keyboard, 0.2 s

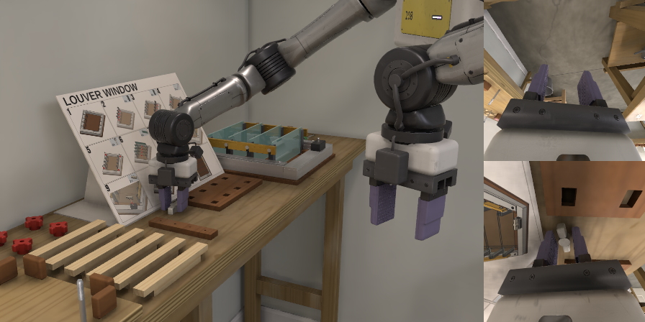R -151 435 1149, 0 100 0, 96 0 -27, 28. L 198 259 627, 0 100 -1, 66 -1 -75, 52. Base. Camera 453, 0 28 96, 100 0 0

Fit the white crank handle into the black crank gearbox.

R> a1 x28
